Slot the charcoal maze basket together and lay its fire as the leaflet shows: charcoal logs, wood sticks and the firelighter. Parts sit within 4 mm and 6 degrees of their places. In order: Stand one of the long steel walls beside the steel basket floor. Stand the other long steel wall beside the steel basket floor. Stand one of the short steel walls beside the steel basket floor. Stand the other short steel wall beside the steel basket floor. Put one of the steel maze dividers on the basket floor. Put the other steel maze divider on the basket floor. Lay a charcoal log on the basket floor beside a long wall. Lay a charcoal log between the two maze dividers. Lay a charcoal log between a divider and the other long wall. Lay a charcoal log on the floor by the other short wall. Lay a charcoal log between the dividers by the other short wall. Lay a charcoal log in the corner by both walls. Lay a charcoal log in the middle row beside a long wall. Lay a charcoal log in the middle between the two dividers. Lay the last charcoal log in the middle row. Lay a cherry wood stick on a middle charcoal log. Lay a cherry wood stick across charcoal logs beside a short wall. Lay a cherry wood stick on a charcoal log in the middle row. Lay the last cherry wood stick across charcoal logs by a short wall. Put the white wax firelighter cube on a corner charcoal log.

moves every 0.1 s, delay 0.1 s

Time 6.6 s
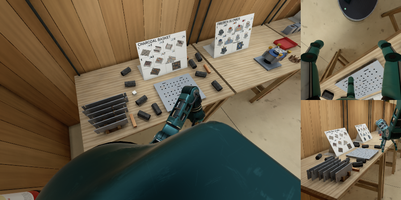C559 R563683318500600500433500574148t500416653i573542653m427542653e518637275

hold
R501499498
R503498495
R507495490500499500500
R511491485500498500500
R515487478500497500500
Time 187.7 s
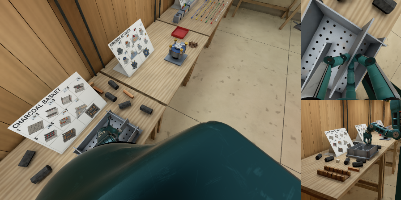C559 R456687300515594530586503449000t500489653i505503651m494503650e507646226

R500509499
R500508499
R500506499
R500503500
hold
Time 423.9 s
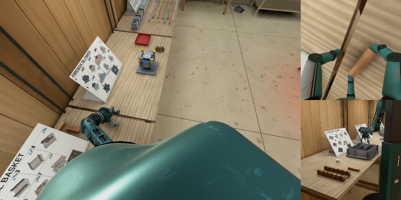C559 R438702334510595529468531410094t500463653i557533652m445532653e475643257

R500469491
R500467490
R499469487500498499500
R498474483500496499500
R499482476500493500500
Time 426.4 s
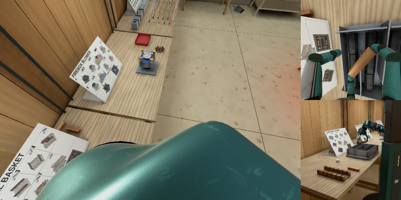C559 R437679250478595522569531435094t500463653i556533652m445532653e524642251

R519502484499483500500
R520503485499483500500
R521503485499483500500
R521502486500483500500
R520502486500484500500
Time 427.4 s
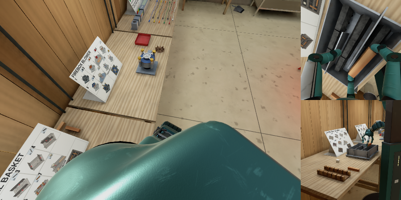C559 R456682235470595507593531479094t500463653i556533652m445532653e516630288

R505502496
hold
hold
hold
hold
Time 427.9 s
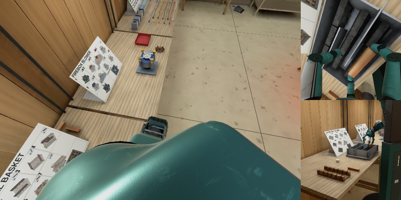C559 R458683234470595507593531480094t500463653i556533652m445532653e510630290

R500502500
R499505499500499500500
R499509499499499500500
R499513499499499500500
R500515500
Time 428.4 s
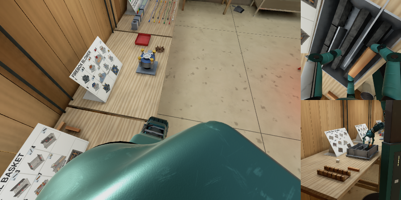C559 R458686233470595506593531480094t500463653i556533652m445532653e512630289

R500514499
R500511500
R500508500
R500505500
R500503500
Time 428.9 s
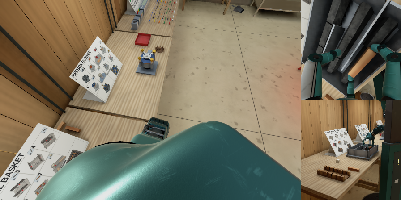C559 R458692233470595506593531481094t500463653i556533652m445532653e512630288

hold
hold
hold
R500501500
hold
R499501499
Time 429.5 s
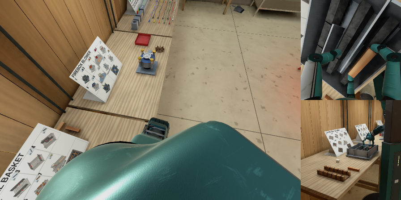C559 R458693233470595505593531481094t500463653i556533652m445532653e512630288

hold
R500500500
hold
Ri506504500m494504500
Ri508504500m492504500
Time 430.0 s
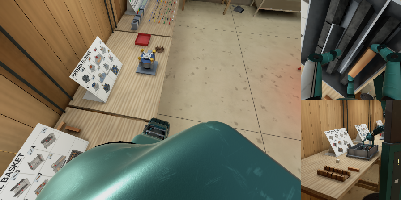C559 R458693233470595505593531481095t500463653i557533652m444532653e512630288

Ri509505499m491505499
Rm494504499
Ri501501500m498501500
Ri499499501
Ri498499501m501499500
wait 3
R500497500
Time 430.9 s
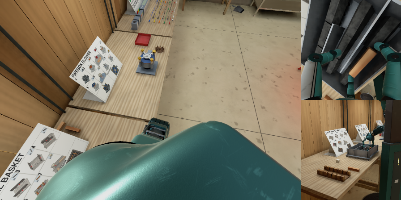C559 R458693233470595505593531481106t500463652i564537652m437537652e512630288

R500493500
R500488500
R500485500
R500483500
R500483500
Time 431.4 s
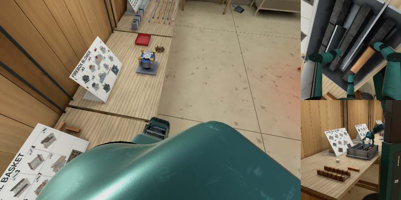C559 R458686233470595505593530481106t500463652i564537652m437537652e512630289

R500486500
R500491500
R500496500
hold
hold
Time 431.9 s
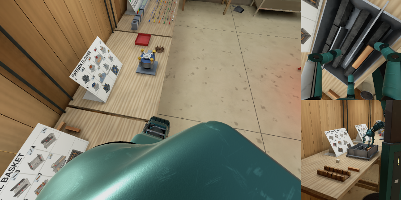C559 R458682233470595506593530481106t500463652i564537652m437537652e512629289

R499504500
R499508500
R499512500
R499514500
R499513500
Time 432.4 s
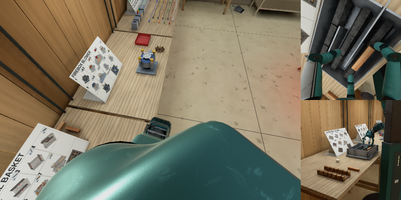C559 R457687233470595506593531481106t500463652i564537652m437537652e514630288

R499511499
R500507499
R500504499
R500502499
R499501498
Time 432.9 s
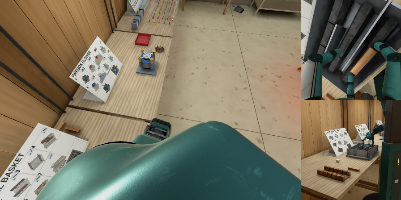C559 R457690233470595506593531481106t500463652i564537652m437537652e514631287

R499500497
R500500497
R500500498
hold
hold
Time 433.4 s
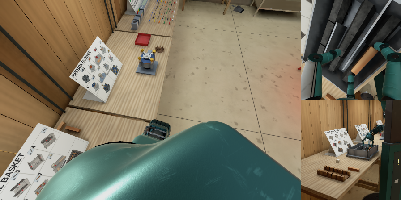C559 R457690232470595505593531481106t500463652i564537652m437537652e513631287

hold
R500500499
hold
R499500498
hold
R500501499
hold
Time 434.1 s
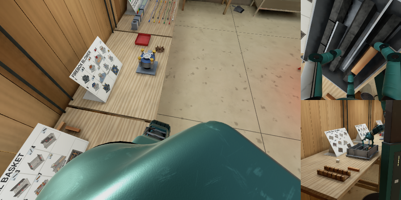C559 R456690231470595505593531481106t500463652i564537652m437537652e513632286

hold
hold
R500498501
R500496503
R501492503
R501488502
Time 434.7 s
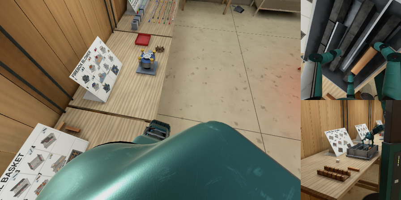C559 R457689232470595506593530481106t500463652i564537652m437537652e513631287

R500484501
R500483500
R500486500
R500491500
R500496500
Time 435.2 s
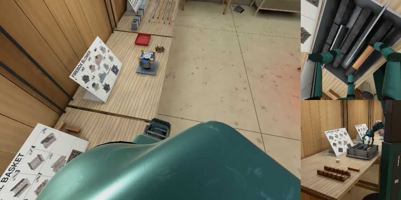C559 R457682232470595505593530481106t500463652i564537652m437537652e513630288

R500498500
hold
hold
Rt500510500
Rt500507503
